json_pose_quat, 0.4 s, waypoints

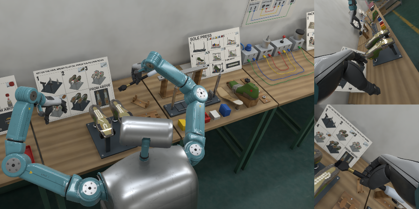R 610 -192 290, -4 9 -99, 100 3 -4, 8, tips 15 34 124, 20 58 125, 4 57 126. L 514 260 292, 0 0 -100, -42 91 0, 85, tips 15 3 125, 21 -97 125, 4 -97 125. Base. Camera -572 400 1433, 60 -38 -70, -45 -89 9
{"right": {"position": [0.610, -0.192, 0.290], "rotation": [0.049, -0.697, -0.715, -0.018], "gripper": 0.008, "thumb": [0.015, 0.034, 0.124], "index": [0.020, 0.058, 0.125], "middle": [0.004, 0.057, 0.126]}, "left": {"position": [0.514, 0.260, 0.292], "rotation": [0.001, 0.215, -0.977, -0.001], "gripper": 0.085, "thumb": [0.015, 0.003, 0.125], "index": [0.021, -0.097, 0.125], "middle": [0.004, -0.097, 0.125]}, "base": [0.000, 0.000, 0.000]}

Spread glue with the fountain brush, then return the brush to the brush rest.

{"right": {"position": [0.630, -0.207, 0.270], "rotation": [0.071, -0.778, -0.621, -0.065], "gripper": 0.000, "thumb": [0.017, 0.048, 0.119], "index": [0.021, 0.047, 0.121], "middle": [0.005, 0.052, 0.124]}, "left": {"position": [0.514, 0.259, 0.293], "thumb": [0.015, 0.004, 0.125], "index": [0.022, -0.097, 0.125], "middle": [0.004, -0.098, 0.125]}}
